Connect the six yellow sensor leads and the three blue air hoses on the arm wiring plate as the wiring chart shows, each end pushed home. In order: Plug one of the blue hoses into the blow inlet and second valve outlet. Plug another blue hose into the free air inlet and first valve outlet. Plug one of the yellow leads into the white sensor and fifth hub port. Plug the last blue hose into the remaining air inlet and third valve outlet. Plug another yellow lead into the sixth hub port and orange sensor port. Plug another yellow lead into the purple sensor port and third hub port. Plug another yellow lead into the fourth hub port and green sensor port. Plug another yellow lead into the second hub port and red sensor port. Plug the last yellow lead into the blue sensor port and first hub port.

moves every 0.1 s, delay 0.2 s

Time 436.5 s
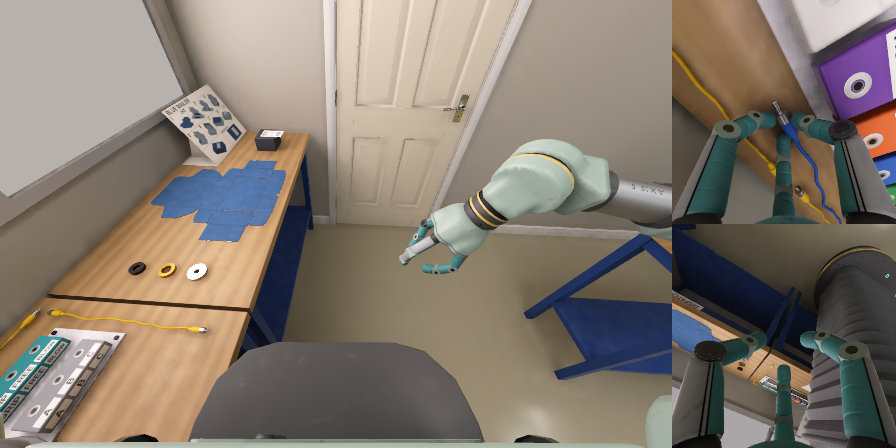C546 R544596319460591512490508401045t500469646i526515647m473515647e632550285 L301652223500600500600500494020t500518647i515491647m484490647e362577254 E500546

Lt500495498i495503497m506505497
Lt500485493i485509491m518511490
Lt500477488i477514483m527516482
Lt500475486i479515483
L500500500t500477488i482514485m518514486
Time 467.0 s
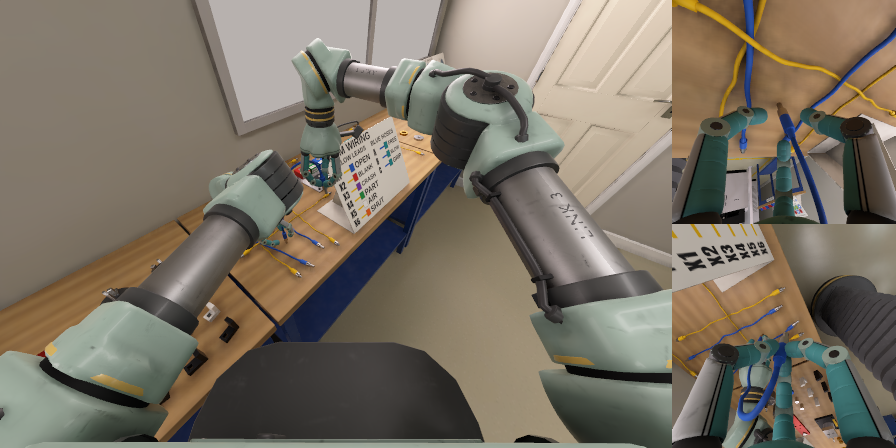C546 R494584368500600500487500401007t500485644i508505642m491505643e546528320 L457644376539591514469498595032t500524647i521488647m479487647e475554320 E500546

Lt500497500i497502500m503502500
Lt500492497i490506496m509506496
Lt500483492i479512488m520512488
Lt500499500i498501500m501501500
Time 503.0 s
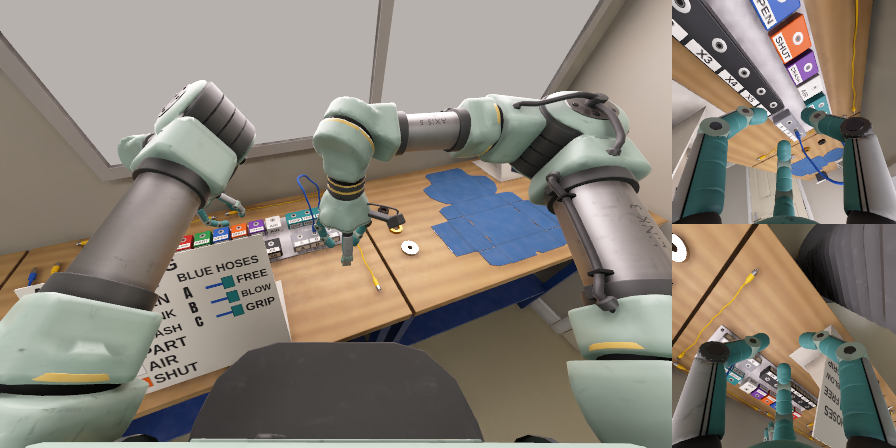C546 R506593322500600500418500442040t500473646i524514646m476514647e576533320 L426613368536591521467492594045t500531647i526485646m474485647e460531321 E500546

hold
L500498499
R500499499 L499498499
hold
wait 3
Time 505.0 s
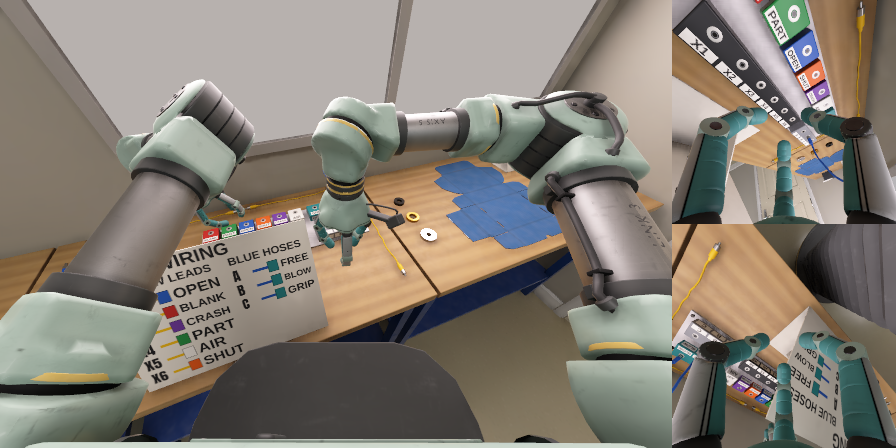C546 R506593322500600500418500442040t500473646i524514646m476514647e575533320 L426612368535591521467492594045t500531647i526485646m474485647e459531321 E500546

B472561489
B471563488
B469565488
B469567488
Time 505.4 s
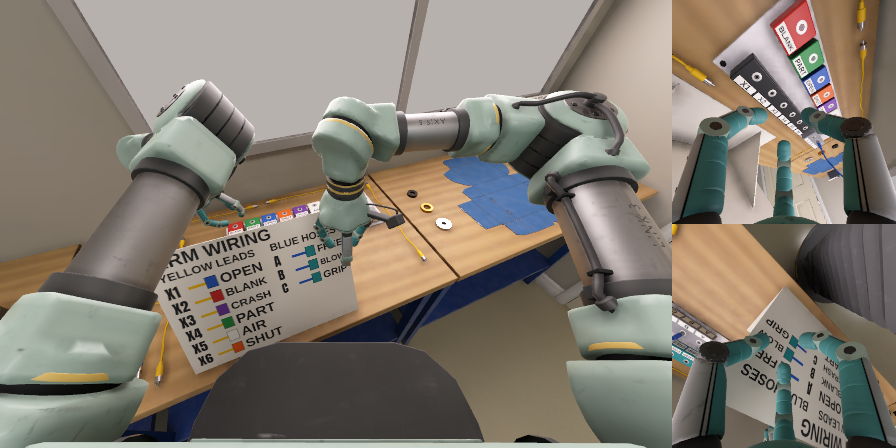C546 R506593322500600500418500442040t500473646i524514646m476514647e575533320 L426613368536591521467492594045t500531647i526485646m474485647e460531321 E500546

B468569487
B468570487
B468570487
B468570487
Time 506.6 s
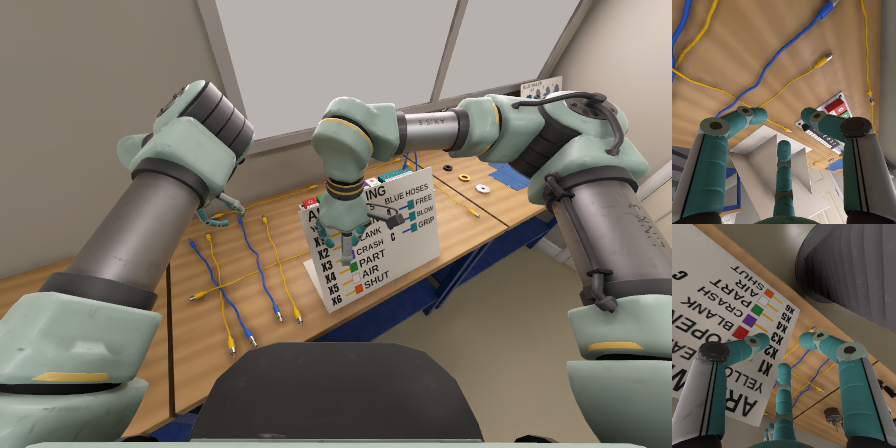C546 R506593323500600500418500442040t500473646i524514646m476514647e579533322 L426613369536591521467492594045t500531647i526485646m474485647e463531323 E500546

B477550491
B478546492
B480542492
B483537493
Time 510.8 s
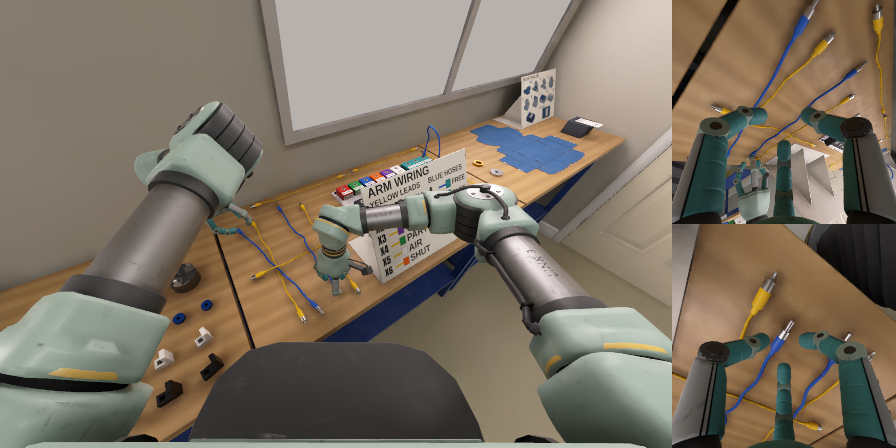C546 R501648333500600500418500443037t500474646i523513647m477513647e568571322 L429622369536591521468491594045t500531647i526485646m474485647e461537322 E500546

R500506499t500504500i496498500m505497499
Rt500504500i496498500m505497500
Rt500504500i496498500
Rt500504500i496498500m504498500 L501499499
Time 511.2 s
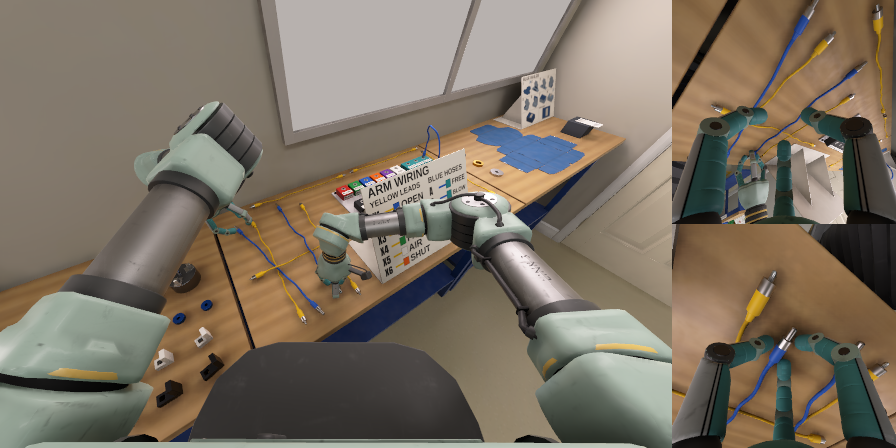C546 R501652333500600500418500443026t500479646i519511646m483510646e567573321 L429621369536591521468491594045t500531647i526485646m474485647e461537322 E500546

Rt500502500i496498500m504498500
Rt500499500i496498500m499500500
Rt500505498i494496497m506496497
Rt500514493i484491490m516490490
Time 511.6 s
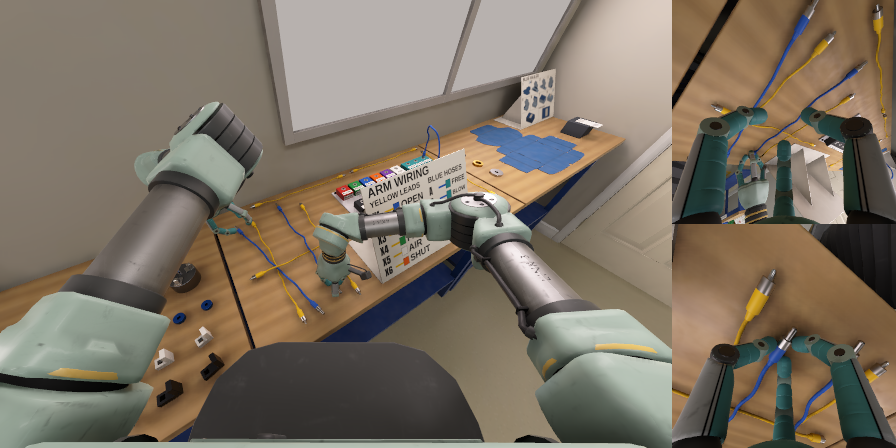C546 R500652333499600500418500443019t500482647i516509647m486509647e567573322 L429622369536591521468491594045t500531647i526485646m474485647e461537322 E500546

Rt500522488i477486483m525485482
Rt500523488i478486483m523485482
Ri483487486m518486485
hold
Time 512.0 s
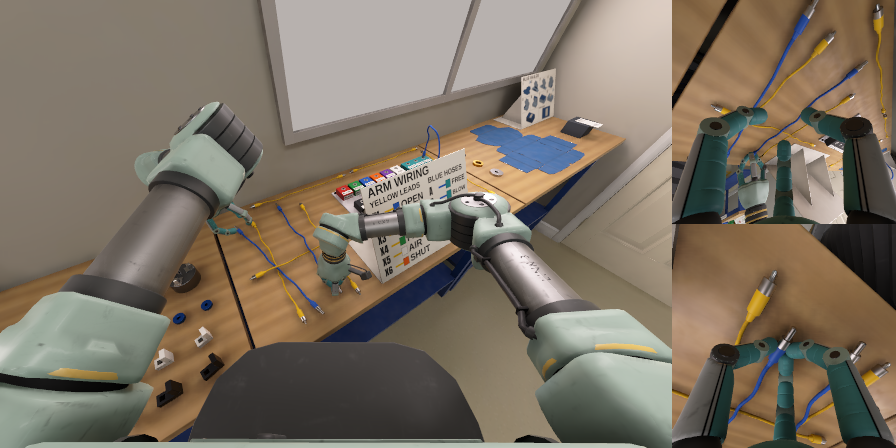C546 R501652333500600500418500443007t500484645i506507642m495507642e567573321 L429622369536591521468491594045t500531647i526485646m474485647e461537322 E500546

R500500498
R500496498
R499490499
R498481501
R497472504
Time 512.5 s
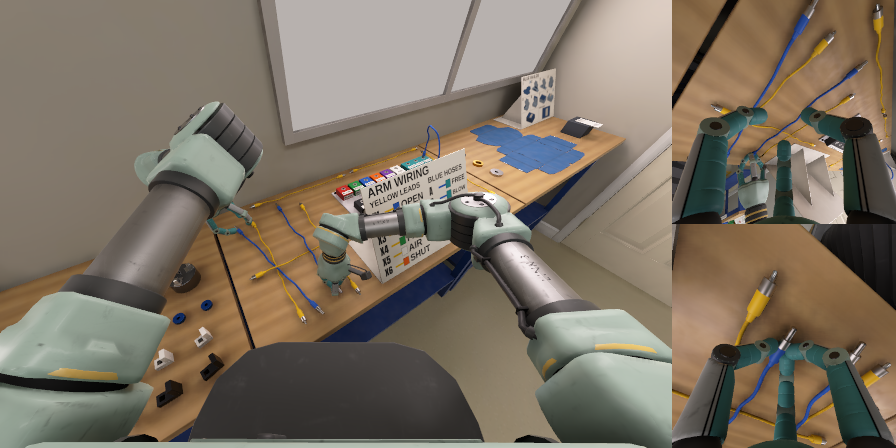C546 R501652333500600500418500443007t500484645i506507642m495507642e567573321 L429622369536591521468491594045t500531647i526485646m474485647e461537322 E500546

R497467505
R497466504
R497471503
R498478502
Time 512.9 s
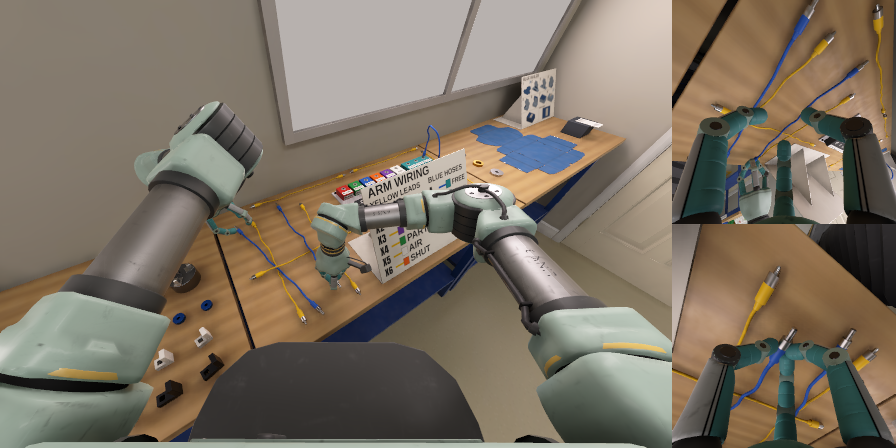C546 R500643335500600500418500443007t500484645i506507642m495507642e567567323 L429622369536591521468491594045t500531647i526485646m474485647e461537322 E500546

R499486501
hold
hold
hold
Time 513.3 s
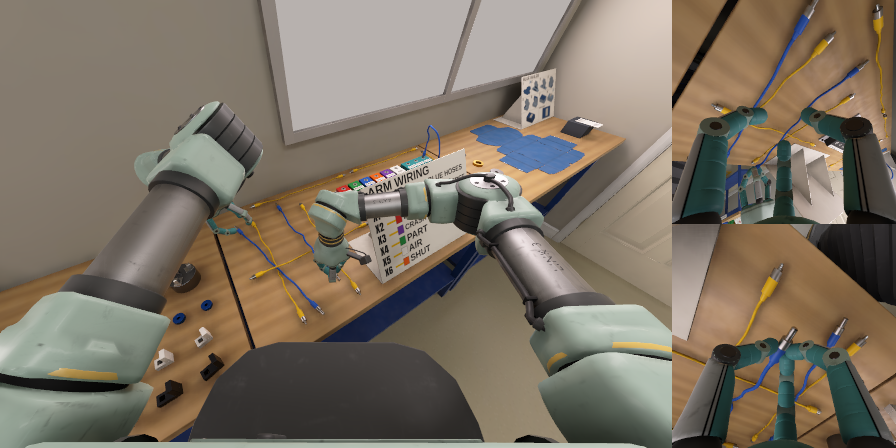C546 R499638336500600500418500443007t500484645i506507642m495507642e567564323 L429622369536591521468491594045t500531647i526485646m474485647e461537322 E500546

hold
R499493501501498502500
R498486504502497504500
R496473509505495507500
R493461513507493510500
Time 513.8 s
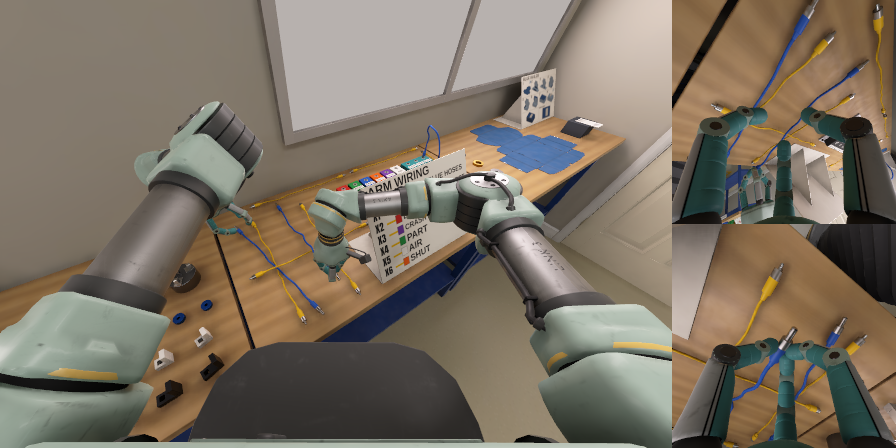C546 R499637336499600500418499442007t500484645i506507642m495507642e567563323 L429622369536591521468491594045t500531647i526485646m474485647e461537322 E500546

R491448517509491513500
R489438520511489515500
R488432522513488516500
R487430523514487517500
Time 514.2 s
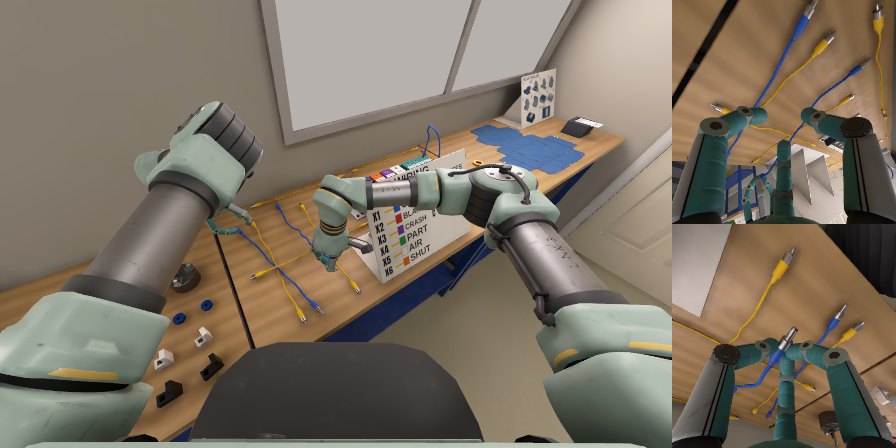C546 R496626340488599507423495436007t500484645i506507642m495507642e572557323 L429622369536591521468491594045t500531647i526485646m474485647e461537322 E500546

R487430524515487517500
R487429524515488517500
R487429524516488516500
R487430523516489516500 L501499499
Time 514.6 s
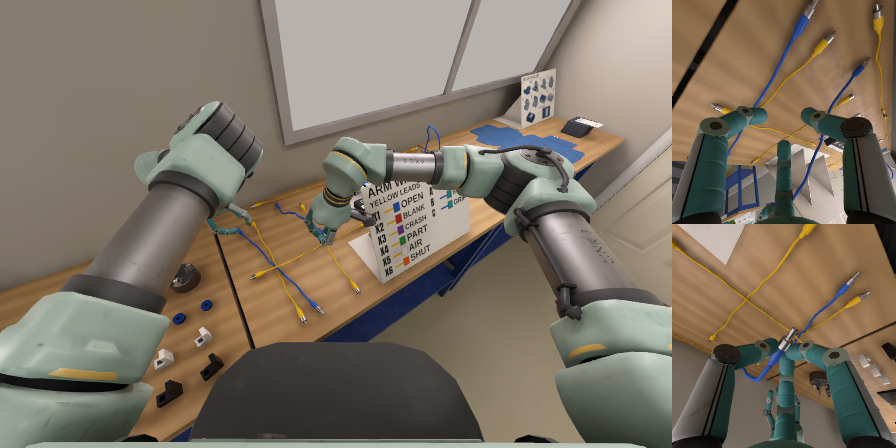C546 R491602349467592520435493424007t500484645i506507642m495507642e579550322 L429622369536591521468491594045t500531647i526485646m474485647e461537322 E500546

R488436522516490514500 L504501501
R489444519514492512500e506486497 L508504503
R492457514511494509500e504491498 L513508506
R494468510508495507500e501493499 L516510507
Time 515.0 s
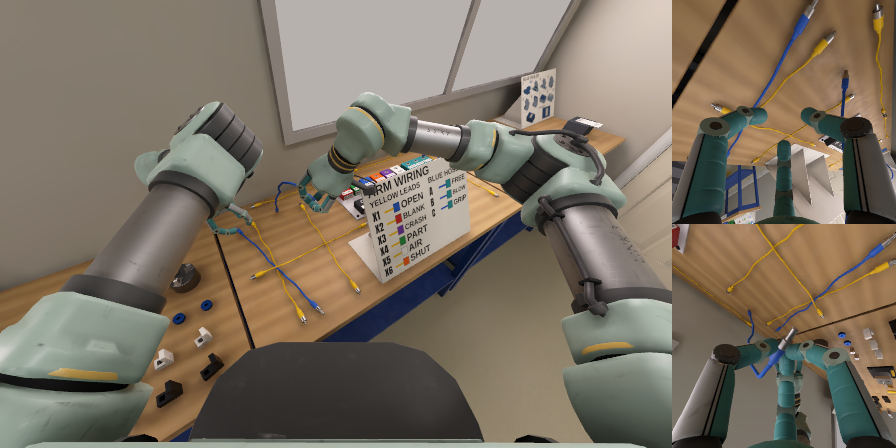C546 R486581357451582529445497417007t500484645i506507642m495507642e582545320 L429622369536591521468491594045t500531647i526485646m474485647e462538322 E500546

Re500499500 L516510508
R499490502503499503500 L514509506499500500500
L510505504
hold
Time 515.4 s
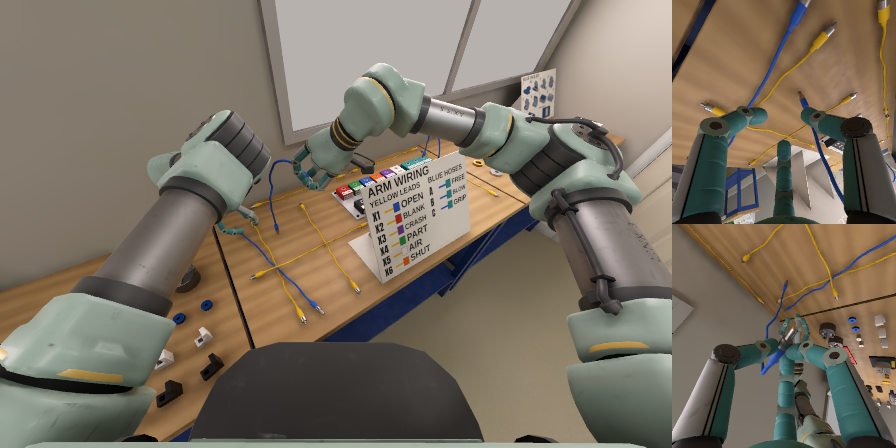C546 R485574360445577532449499414007t500484645i506507642m495507642e583543320 L433625372536591520468491594045t500531647i526485646m474485647e464541322 E500546

hold
hold
hold
hold
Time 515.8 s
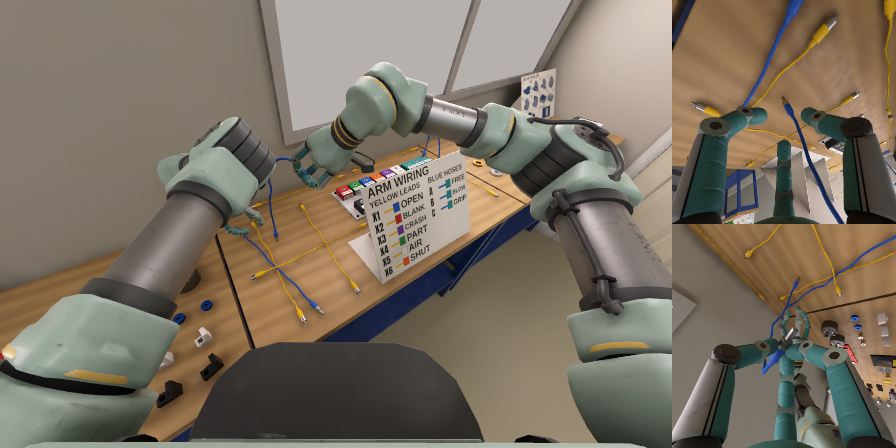C546 R485573360444576533448500414007t500484645i506507642m495507642e583543320 L435626373536591520468492595045t500531647i526485646m474485647e465542322 E500546

hold
L503503500500501500500
L508508502500503501500
L515517504500506501500
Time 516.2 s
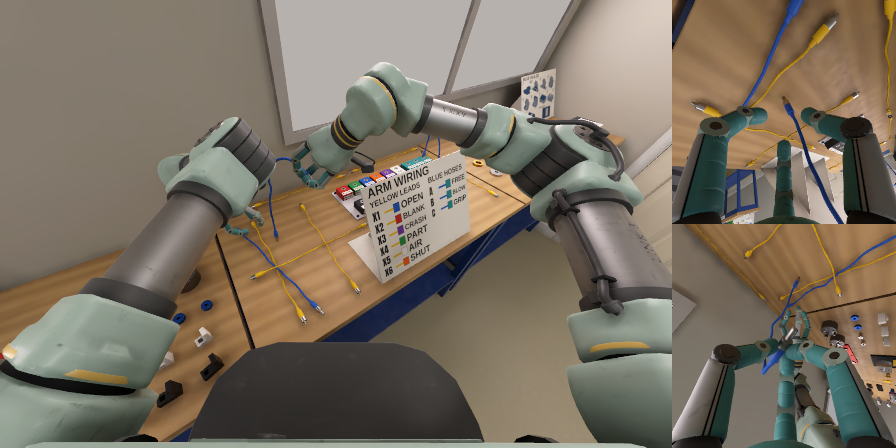C546 R485573360444576533448500414007t500484645i506507642m495507642e583543320 L435627373536591520468492595045t500531647i526485646m474485647e465542322 E500546

L522524507499509502500
L527530509499511502500
L528532510499511502500
L525531508500509501500
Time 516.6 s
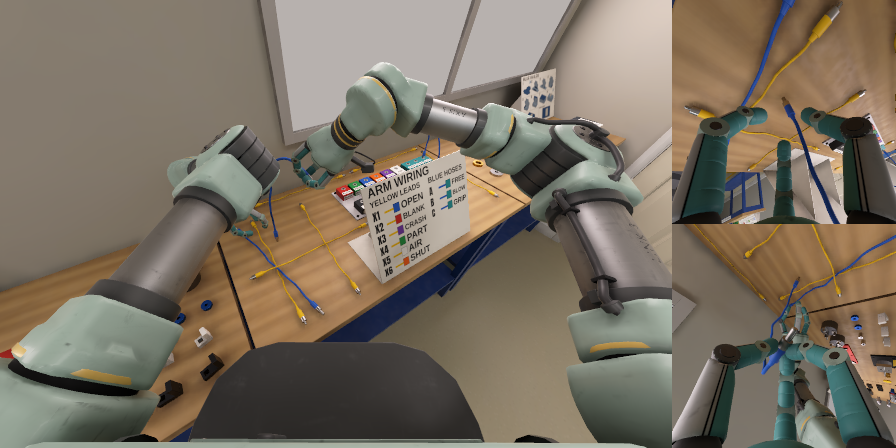C546 R485573360444576533448500414007t500484645i506507642m495507642e583543320 L440632374536592517474492596045t500531647i526485646m474485647e467548322 E500546

L520528507500506500500
L514522504500503500500
L508516502
L504509501
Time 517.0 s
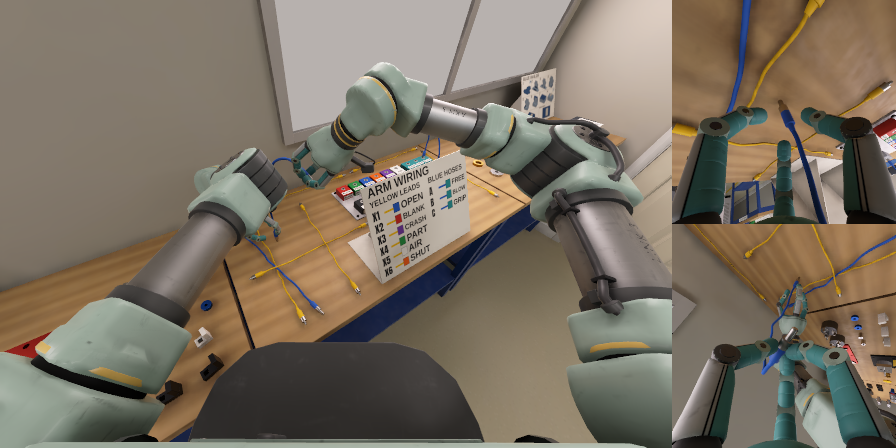C546 R485573360444576533448500414007t500484645i506507642m495507642e583543320 L447642377537592512484493598045t500531647i526485646m474485647e468556322 E500546

L502504500
hold
Lt500495500i497502500m504502500
Lt500488500i490506500m510506500
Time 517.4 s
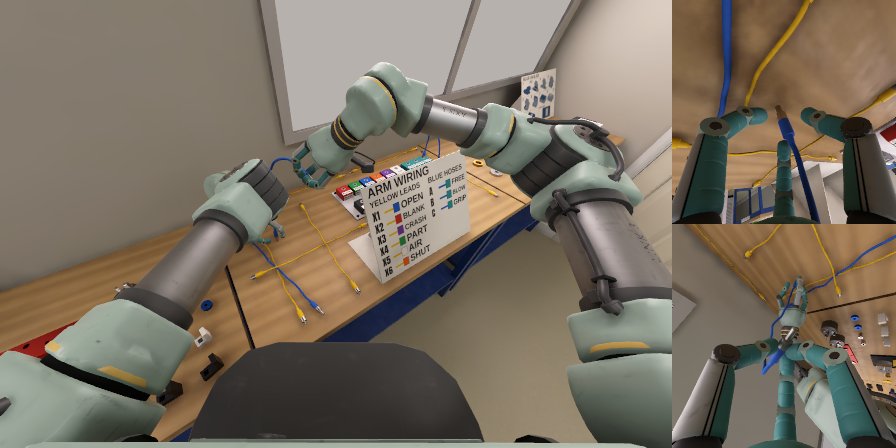C546 R485573360444576533448500414007t500484645i506507642m495507642e583543320 L449646378537592512484493599045t500531647i526485646m474485647e467558322 E500546

Lt500491497i490506497m510506496
Lt500497500i498501500m503501500
Lt500498500i498501500m502501500
Lt500487495i486508493m514508493
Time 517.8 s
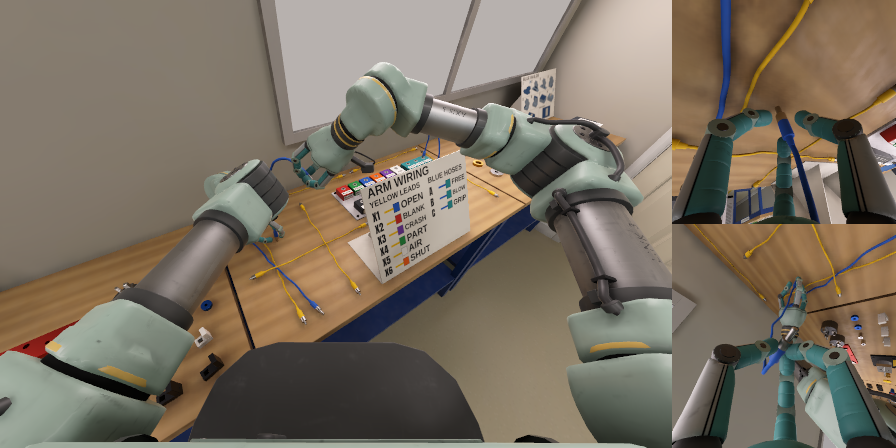C546 R485573360444576533448500414007t500484645i506507642m495507642e583543320 L449646378536592512484493599025t500521646i518490645m483490645e467558322 E500546

Lt500498500i499501501m501501501
Lt500495499i494503498m506504498
Lt500491496i491505495m511507494
Lt500490496i489506494
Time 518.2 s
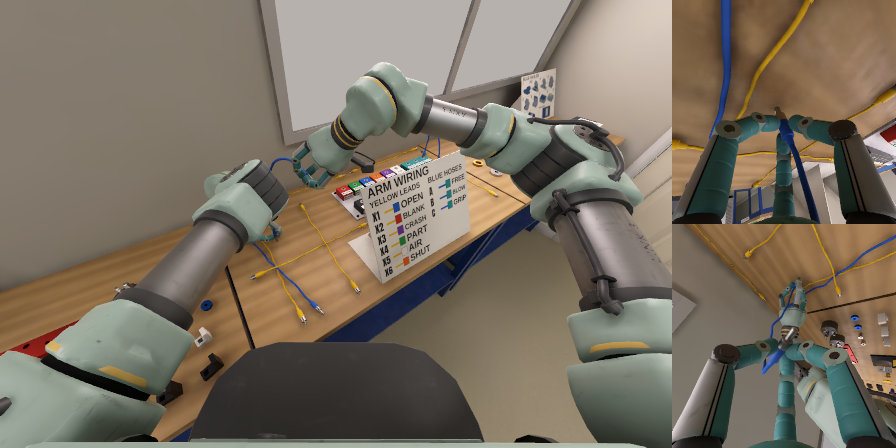C546 R485573360444576533448500414007t500484645i506507642m495507642e583543320 L449646378536592512484493599015t500516645i513493644m487492645e467558322 E500546

Lt500495498i496503498m505503498
Lt500497499i497502499m503502499
Lt500498499i499500500m501501500
Lt500499500i500500501m500501500
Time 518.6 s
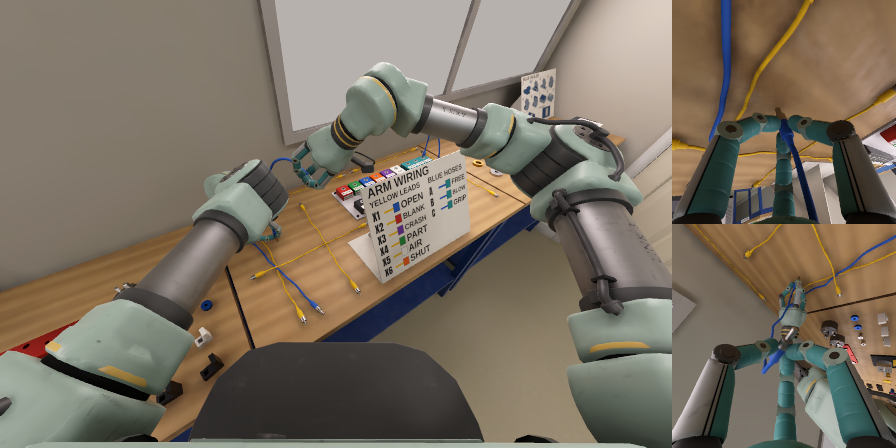C546 R485573360444576533448500414007t500484645i506507642m495507642e583543320 L449646378536592512484493599010t500514645i511494644m489493644e467558322 E500546

Lt500500501i501499501m499501500
Lm499501500
hold
Li501500501m500500501
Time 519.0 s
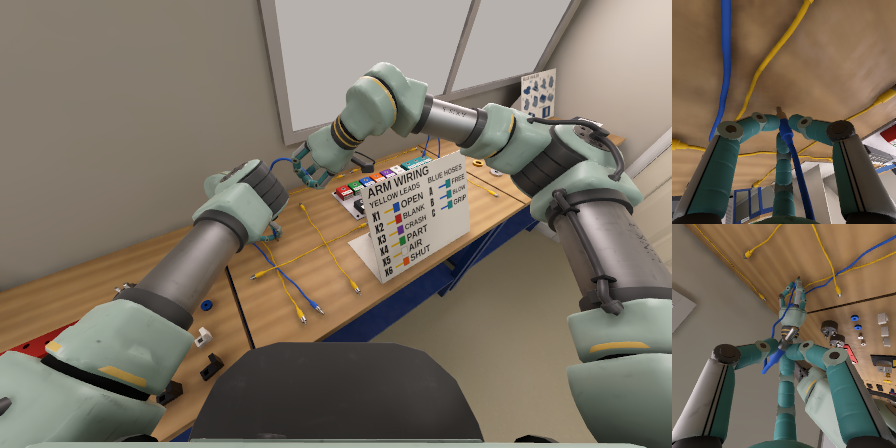C546 R485573360444576533448500414007t500484645i506507642m495507642e583543320 L449646378536592512484493599013t500515646i512493645m488493645e467558322 E500546

Lt500498499i499501500m502501500
hold
Lt500497499i497502499m504503498
Lt500493497i492505496m509506495
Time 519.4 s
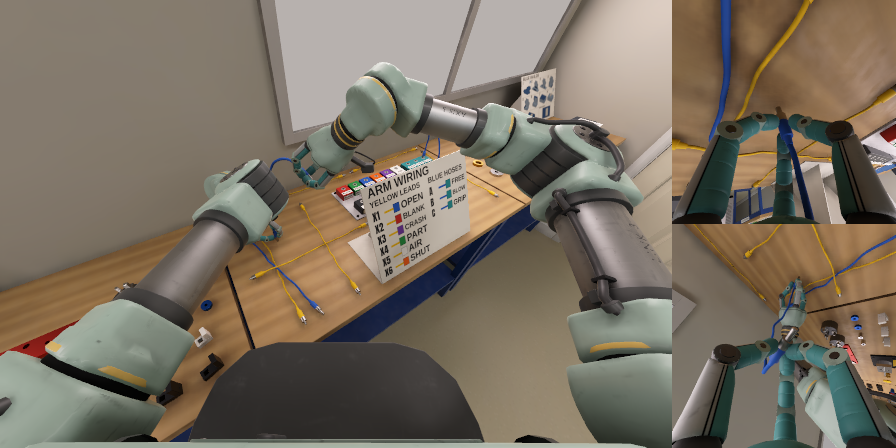C546 R485573360444576533448500414007t500484645i506507642m495507642e583543320 L449646378536592512484493599013t500514646i513493645m487493646e467558322 E500546

Lt500488494i486508492m515509491
Lt500485492i483510489m518510488
Lm517510489
Lt500487493i484508490m516510490
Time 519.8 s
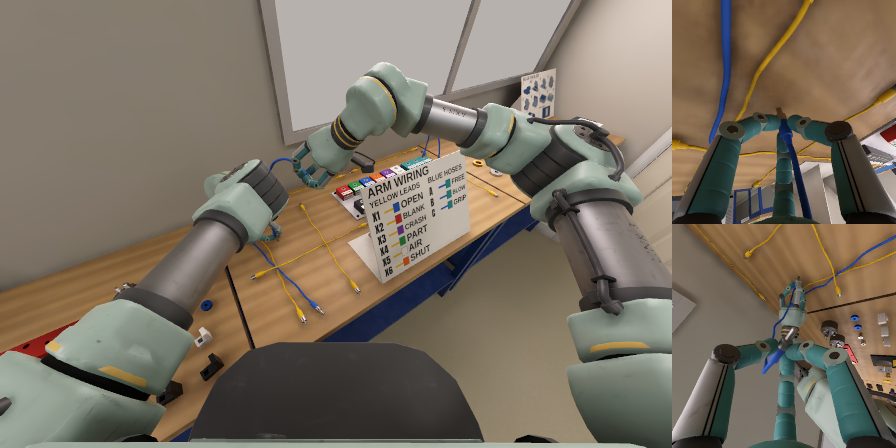C546 R485573360444576533448500414007t500484645i506507642m495507642e583543320 L449646378536592512484493599009t500513645i511494645m490494645e468558322 E500546

Lt500484491i481510487m519512487
Lt500479487i475514481m525515481
Lt500478486i474515480m526516479
Lt500477485i473515479m527516478
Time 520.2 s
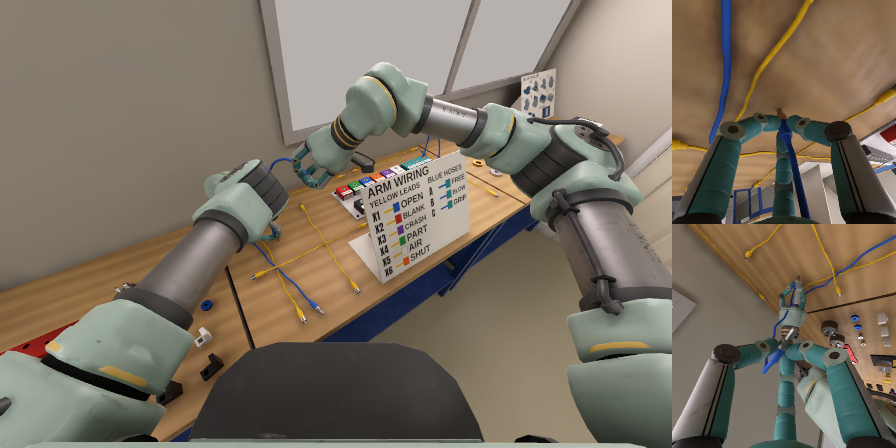C546 R485573360444576533448500414007t500484645i506507642m495507642e583543320 L449646378536592512484493599008t500512645i511494644m490494644e467558322 E500546

Li473515478m527517477
Lt500477484m528517476
Lt500476484i472516477
Li472517476m529518475
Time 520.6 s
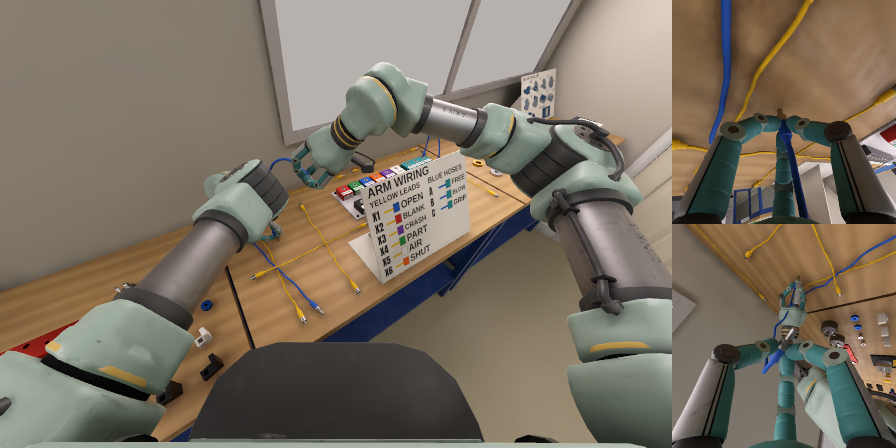C546 R485573360444576533448500414007t500484645i506507642m495507642e583543320 L449646378536592512484493599007t500512645i510494644m490494644e467558322 E500546

Lt500476483i471517475m529519474
Lt500475483m530519473
Lt500474482i470517474m531519472
Li469518473m531519471
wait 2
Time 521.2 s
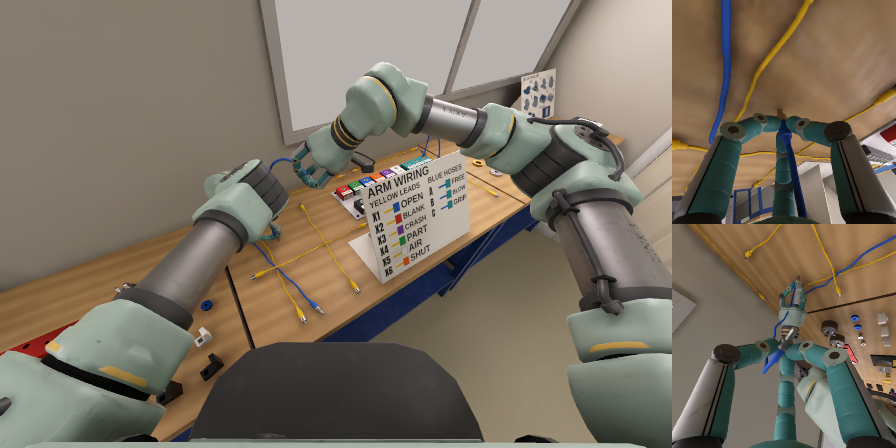C546 R485573360444576533448500414007t500484645i506507642m495507642e583543320 L449646378536592512484493599007t500511644i510494644m490494644e467558322 E500546

Le499510500
Le503517498
Le508525495
Le507529495
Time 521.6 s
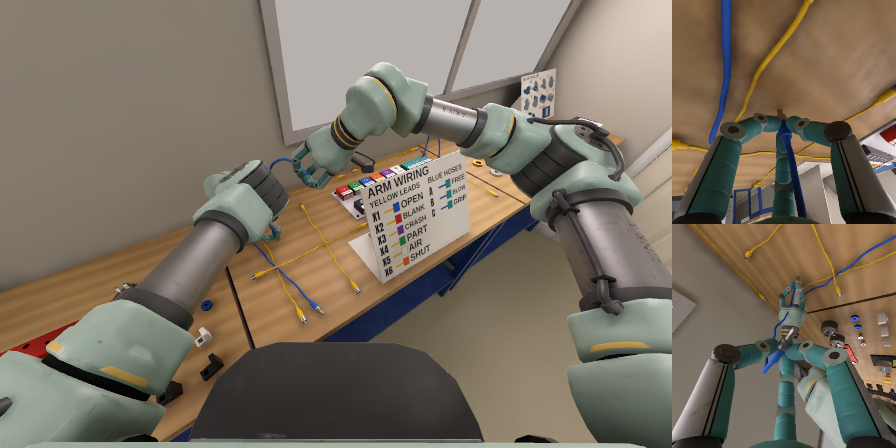C546 R485573360444576533448500414007t500484645i506507642m495507642e583543320 L449646378536592512484493599007t500511644i510494644m490494644e468560322 E500546

Le506530494
Le504530494
Le502532493
Le500531493
